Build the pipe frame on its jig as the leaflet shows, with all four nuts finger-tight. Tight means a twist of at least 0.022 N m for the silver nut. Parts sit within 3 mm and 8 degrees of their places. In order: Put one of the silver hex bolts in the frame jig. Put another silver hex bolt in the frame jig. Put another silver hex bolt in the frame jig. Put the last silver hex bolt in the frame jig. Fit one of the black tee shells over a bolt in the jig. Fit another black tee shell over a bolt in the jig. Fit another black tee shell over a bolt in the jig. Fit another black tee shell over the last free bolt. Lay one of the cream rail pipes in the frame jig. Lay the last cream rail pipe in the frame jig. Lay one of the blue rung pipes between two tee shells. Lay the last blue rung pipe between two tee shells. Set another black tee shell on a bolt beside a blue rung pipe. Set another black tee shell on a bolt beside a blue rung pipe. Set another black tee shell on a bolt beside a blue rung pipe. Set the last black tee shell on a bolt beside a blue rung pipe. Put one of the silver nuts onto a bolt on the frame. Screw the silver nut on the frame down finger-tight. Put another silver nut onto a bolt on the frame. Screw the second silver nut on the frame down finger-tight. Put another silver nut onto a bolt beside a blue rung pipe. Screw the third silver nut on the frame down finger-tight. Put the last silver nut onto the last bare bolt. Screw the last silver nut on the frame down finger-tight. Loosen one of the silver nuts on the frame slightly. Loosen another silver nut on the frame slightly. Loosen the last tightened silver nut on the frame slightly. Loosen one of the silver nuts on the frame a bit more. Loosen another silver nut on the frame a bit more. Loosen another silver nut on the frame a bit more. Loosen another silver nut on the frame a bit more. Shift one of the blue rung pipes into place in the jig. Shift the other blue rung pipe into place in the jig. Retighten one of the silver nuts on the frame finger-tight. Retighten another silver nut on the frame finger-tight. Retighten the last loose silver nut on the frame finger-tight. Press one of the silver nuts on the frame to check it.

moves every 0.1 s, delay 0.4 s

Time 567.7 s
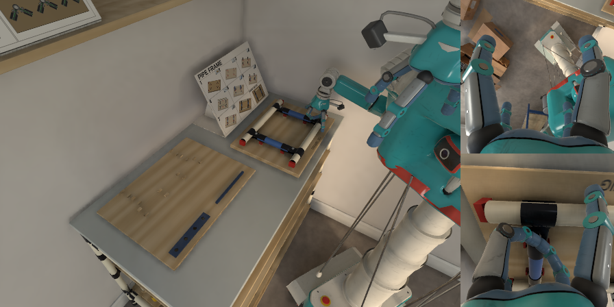C545 R594694504494600504405495468000t500495608i584500618m500505609r413500616e658653465 L562559322500600500453500588126t500573623i573500623m500427623r427500623e620539294

R500499500503446498500i503500498r497500497
R500500500503446498500r498500498e505487509
R500501500502450499500e502497502
R500500500501470499500
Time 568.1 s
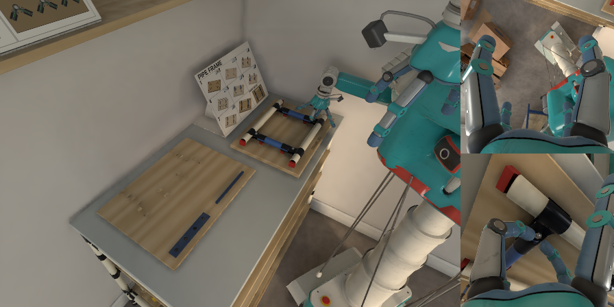C545 R594694504495600504455501411014t500486611i594500610m500514611r406500611e664642474 L562559322500600500453500588126t500573623i573500623m500427623r427500623e620539294

R500499500501489500500
R500499500500498500500
Ri502500498e499503498
hold
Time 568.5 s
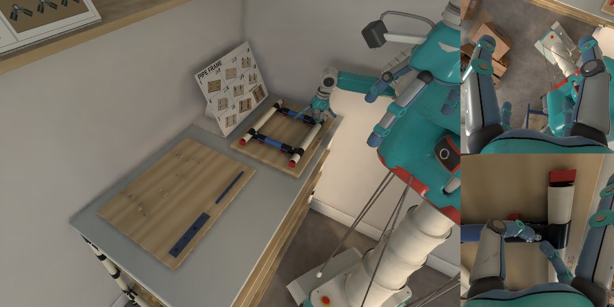C545 R594694504494600504528505404015t500486611i595500609m500514611r404500609e665638477 L562559322500600500453500588126t500573623i573500623m500427623r427500623e620539294

Rt500499501
Rt500503501i501500499m500496500
Rt500504501m500495500
R500500499t500504500
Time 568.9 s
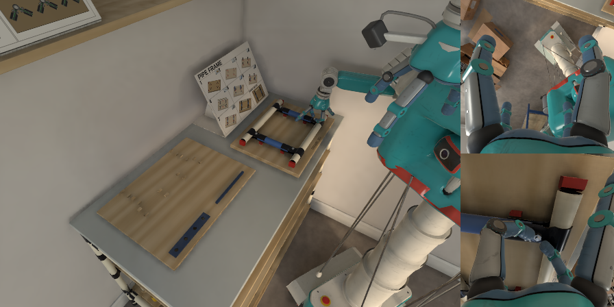C545 R594694504494600504532505405015t500486610i595500610m500514611r404500609e665638476 L562559322500600500453500588126t500573623i573500623m500427623r427500623e620539294

R500501499500502500500t500504500m500495500
R500500500500504500500t500504501i502500498m500499500
R500500500500504500500t500504501
R500500501500507501500t500499500m500499499
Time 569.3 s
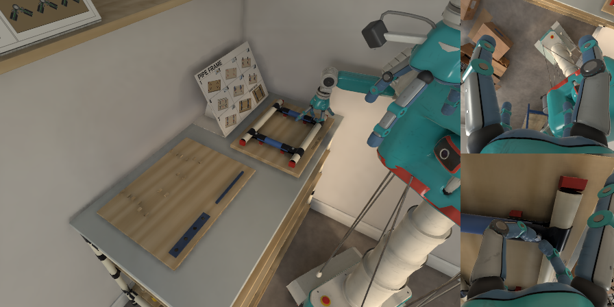C545 R594694504494600504532505405007t500490611i594500610m500511611r404500609e665638476 L562559322500600500453500588126t500573623i573500623m500427623r427500623e620539294

R500500500498521501500t500504496i501500499m500488492r502500502
R500500500498535501500t500510491i498500501m500480484r505500504e494518487
R500499500498542502500t500515487i496500503m500476477
R500499500498543502500i495500504r505500504
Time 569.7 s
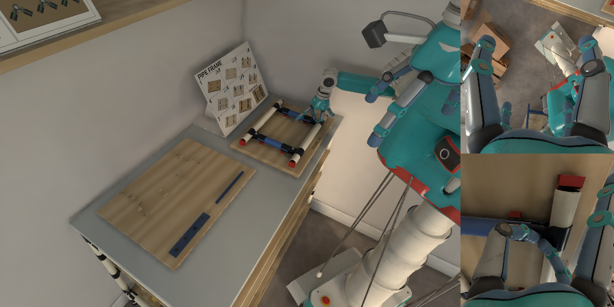C545 R594695504494600504525505403004t500493611i594500610m500511612r404500609e665639476 L562559322500600500453500588126t500573623i573500623m500427623r427500623e620539294

R500499501497543501500i496500503r505500504e489520485
R500499500497543501500m500476476r505500504
R501500500498543502500i498500501r506500504
R501500500498543502500r506500504
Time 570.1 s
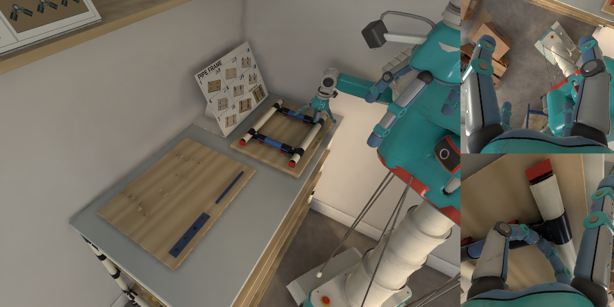C545 R594695504494600504467502406003t500493610i588500615m500509612r409500612e662647470 L562559322500600500453500588126t500573623i573500623m500427623r427500623e620539294

R500500500497543501500r506500504e492510492
R500500500497540501500i502500499r506500503e499501500
R502499500499525500500
Rt500511491m500480482r502500501
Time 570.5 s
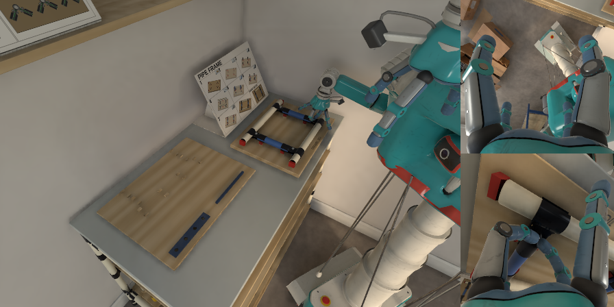C545 R594695504494600504416497446002t500493610i583500619m500509612r415500617e657655463 L562559322500600500453500588126t500573623i573500623m500427623r427500623e620539294

R500499500500501501500r503500501
Rr504500502
R500499501500500500500m500480481r503500501
Rr502500501
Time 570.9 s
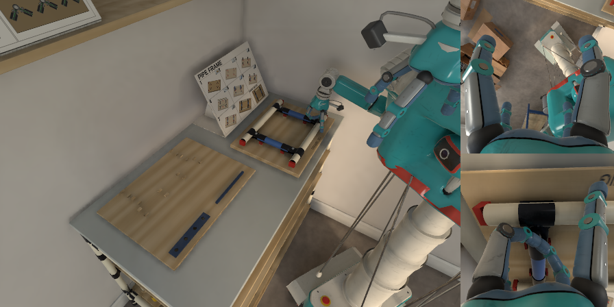C545 R595695504494600504402495482000t500497607i584500618m500505608r421500620e657656463 L562559322500600500453500588126t500573623i573500623m500427623r427500623e620539294

R500498500t500506494i503500498m500486487r496500498
R500497500500496500500t500497500i507500495m500499497r488500493
R500496500501477499500t500490503m500509502r482500488
R501495500503455498500t500490503i509500492m500510502r485500490
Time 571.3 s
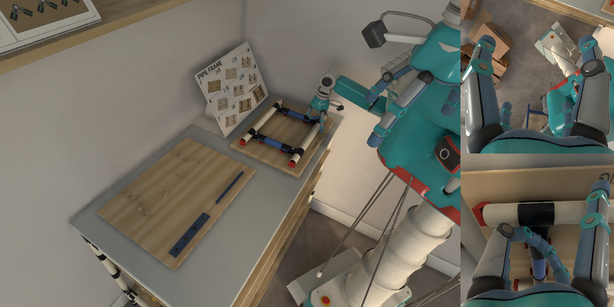C545 R594695504494600504402495482000t500497608i585500618m500504609r424500622e657656463 L562559322500600500453500588126t500573623i573500623m500427623r427500623e620539294

R501496501503445498500t500492503r489500492
R500498500503444498500r495500496
R500498500503444498500i506500495m500502501e511475518
R500498500503445498500e508480514
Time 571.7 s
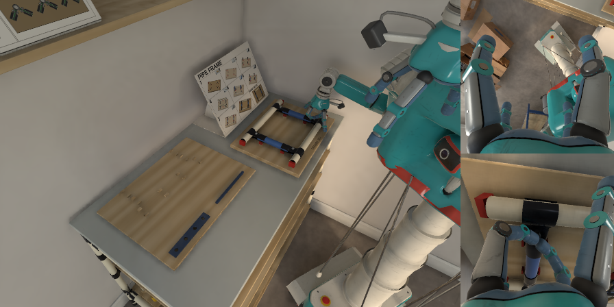C545 R594694504494600504414497449007t500489610i591500613m500510610r409500612e660651467 L562559322500600500453500588126t500573623i573500623m500427623r427500623e620539294

R500500500503445498500i503500497e504490507
R500501500503448498500i502500498e501499500
R501501500502467499500
Ri503500497
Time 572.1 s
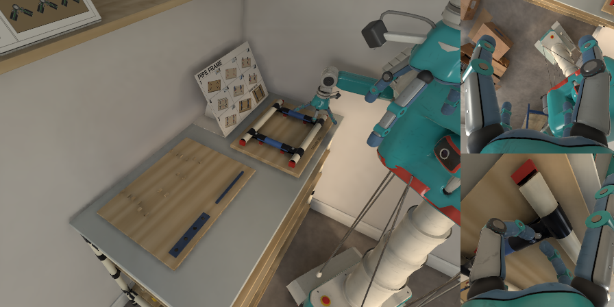C545 R594694504494600504482503402015t500486611i595500610m500514611r404500609e665640475 L562559322500600500453500588126t500573623i573500623m500427623r427500623e620539294

hold
R500498500500500500500
R500498500499503500500i502500498
R500499500498521501500e496513491
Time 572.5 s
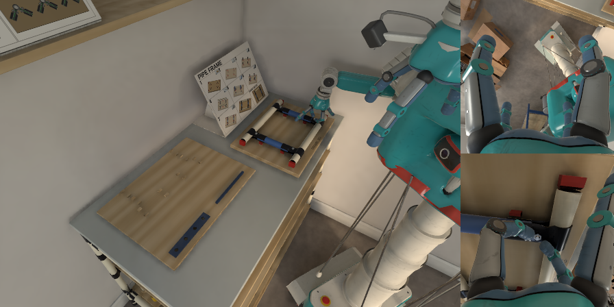C545 R594694504494600504532506405015t500486611i594500610m500514611r404500608e665639476 L562559322500600500453500588126t500573623i573500623m500427623r427500623e620539294

R500499500498538502500
R500498500499528501500i502500498
R500498500500510500500
hold
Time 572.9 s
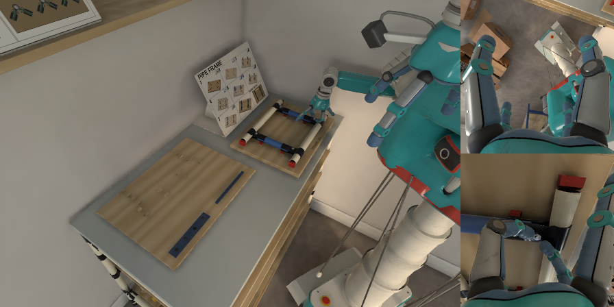C545 R595694504494600503519504402015t500486611i594500610m500514611r404500608e665641474 L562559322500600500453500588126t500573623i573500623m500427623r427500623e620539294

hold
R500500500t500504500m500496500
R500501500t500505500m500495500
R500500501500501500500t500505500m500495500
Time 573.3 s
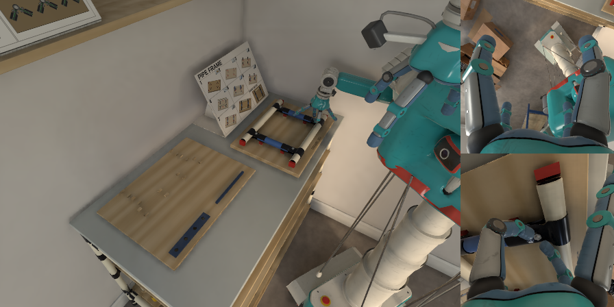C545 R594694504494600504493504400015t500486611i594500611m500514611r404500608e663644472 L562559322500600500453500588126t500573623i573500623m500427623r427500623e620539294

Rt500505500m500495500
R501498500499502500500t500505500m500497500
R501499500499505500500t500500499m500498499
R500500500499517501500t500503497i501500499m500493495r502500502
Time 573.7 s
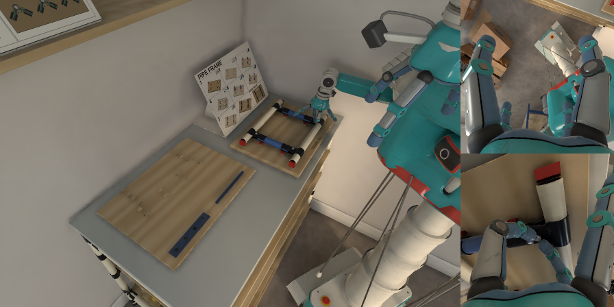C545 R594695504494600504493504400007t500490611i594500611m500510611r404500608e663644472 L562559322500600500453500588126t500573623i573500623m500427623r427500623e620539294

R500500500498529501500r504500503e493516487
R500499500498534501500t500505497i499500500m500492495r505500504
R500499500498533501500t500506496i499500501m500491494r504500504
R500500500499520501500m500490494r504500503
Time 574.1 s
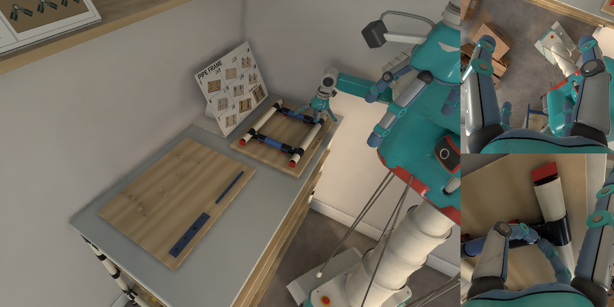C545 R594695504494600504480502402005t500491611i594500611m500510612r404500609e663646471 L562559322500600500453500588126t500573623i573500623m500427623r427500623e620539294

R500500500500507500500t500508495i500500499m500489493r505500503
Rt500508494i499500500m500488492
Rt500509494i499500501m500488491r504500502
Rt500507495i497500502m500490493r502500501
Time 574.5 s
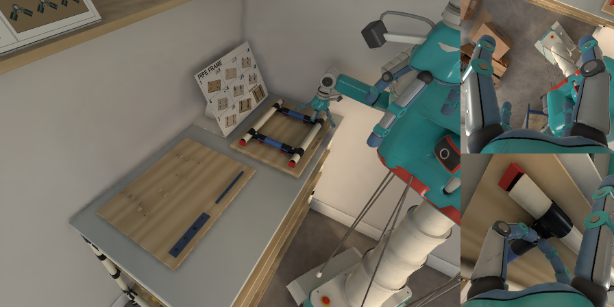C545 R594695504494600504441499419006t500491612i591500613m500510612r409500613e660652466 L562559322500600500453500588126t500573623i573500623m500427623r427500623e620539294

R501499500t500502498i499500501m500496498r499500500
R501498500500500500500t500499500i500500499m500501500r498500499
Rt500498500i502500499m500502500
Rt500496500m500504500
R500498500t500495500i502500499m500505500r498500498
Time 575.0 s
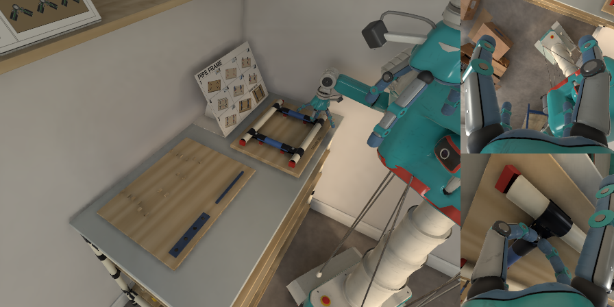C545 R594695504494600504440500420006t500491612i589500614m500510612r414500616e659652466 L562559322500600500453500588126t500573623i573500623m500427623r427500623e620539294

Ri503500497m500503500r495500496
Ri504500497m500502499r494500496
Rt500500499m500500499r494500496
R500498501500498500500i502500498
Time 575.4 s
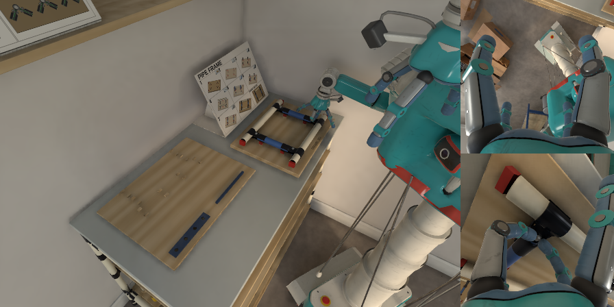C545 R595694504494600504440500420011t500488612i591500613m500512612r412500615e660652466 L562559322500600500453500588126t500573623i573500623m500427623r427500623e620539294

R500498501500486500500i503500497r498500498
R501499500501474499500i503500497e507490508
R501498500502468499500i502500498r499500499
R500498500502470499500
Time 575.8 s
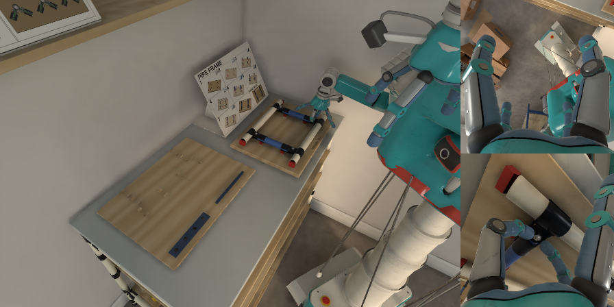C545 R594694504494600504440500420016t500485611i593500612m500514611r406500610e659651466 L562559322500600500453500588126t500573623i573500623m500427623r427500623e620539294

R500498500501482499500
hold
R500499500500499500500
hold
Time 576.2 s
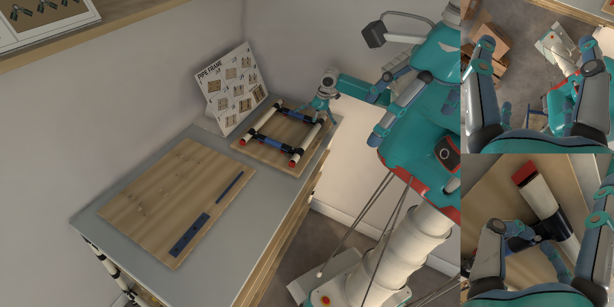C545 R595694504494600504475502403015t500486611i591500613m500514611r404500609e663646471 L562559322500600500453500588126t500573623i573500623m500427623r427500623e620539294

Rt500504500i506500495m500496500
R500500500t500505500m500495500
R500501499m500495500
R500500499500501501500t500505500m500495500
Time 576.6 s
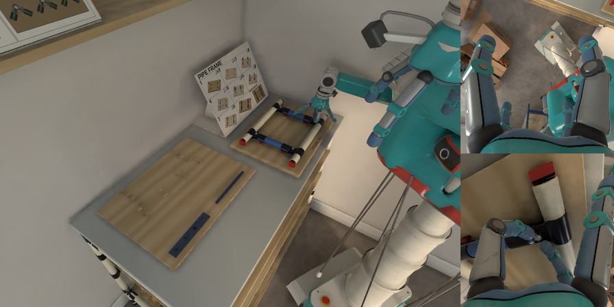C545 R594694504495600504486503401015t500486611i590500613m500514611r404500609e663645471 L562559322500600500453500588126t500573623i573500623m500427623r427500623e620539294

R500499500500502501500t500505500m500495500
R500499500500502500500t500502498m500496497
R500500500499505500500t500503497i499500501m500494495r502500502
R500500500499517500500i498500502r504500503e495511492
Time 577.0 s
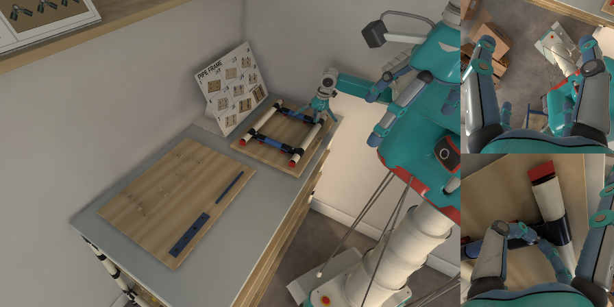C545 R594695504494600504485503401006t500490611i596500609m500510611r404500609e663645471 L562559322500600500453500588126t500573623i573500623m500427623r427500623e620539294

R500499500498530501500i497500502r504500504
R500499500498534501500i497500502m500493495r504500503
R501499500498532501500t500505496i498500502r504500503
R501499500499520501500i496500503m500492494r503500502
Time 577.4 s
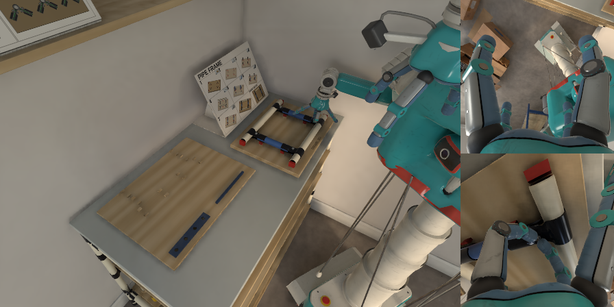C545 R594695504494600504472502404006t500491611i596500609m500510611r405500610e662647469 L562559322500600500453500588126t500573623i573500623m500427623r427500623e620539294

R500499500500507500500t500506495i495500504m500491493r503500502
Ri497500502m500490493r503500502
Rt500507494i497500502m500489492r503500502
Rt500506496m500491494
